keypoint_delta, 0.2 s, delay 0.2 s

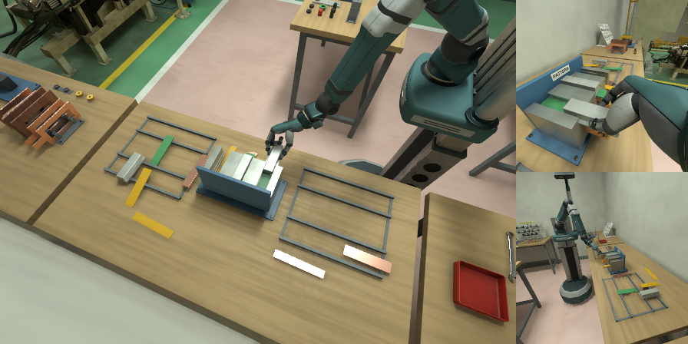R 56 718 487, -26 76 -60, -93 -3 36, 15, tips 15 26 124, 15 67 125, 7 45 63. Base. Camera 842, -1 87 50, 100 1 0

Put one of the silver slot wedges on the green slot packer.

R495503485484492498510493488t503522493i503478492m500500500 B500500500
